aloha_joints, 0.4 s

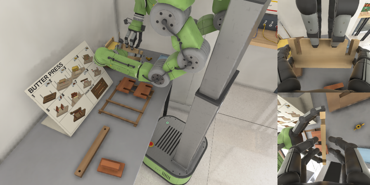R joints -18 -30 74 75 151 143 -120, 401 20 199, -3 44 -90, 5 -89 -45, 25, tips 18 -21 146, 18 20 146, -18 20 146, -18 -20 147. L joints 12 -39 68 65 106 -123 42, 401 37 158, 5 -89 -45, -100 -6 -1, 126, tips 18 86 138, 18 -88 137, -18 -88 137, -18 87 138. Torso joints 761. Base. Camera -200 742 819, 41 -54 -74, -79 -61 0
[0.202, -0.685, 1.186, 1.139, 1.852, -2.144, 0.731, 1.00, 0.018, 0.086, 0.138, 0.018, -0.088, 0.137, -0.018, -0.088, 0.137, -0.018, 0.087, 0.138, -0.311, -0.515, 1.288, 1.314, 2.642, 2.493, -2.091, 0.20, 0.018, -0.021, 0.146, 0.018, 0.020, 0.146, -0.018, 0.020, 0.146, -0.018, -0.020, 0.147, 0.761, 0.000, 0.000, 0.000]

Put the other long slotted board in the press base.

[0.202, -0.685, 1.186, 1.139, 1.852, -2.145, 0.732, 1.00, 0.018, 0.072, 0.145, 0.018, -0.066, 0.146, -0.018, -0.062, 0.147, -0.018, 0.063, 0.147, -0.317, -0.507, 1.266, 1.321, 2.658, 2.470, -2.073, 0.21, 0.018, -0.021, 0.146, 0.018, 0.021, 0.146, -0.018, 0.021, 0.147, -0.018, -0.021, 0.147, 0.761, 0.000, 0.000, 0.000]
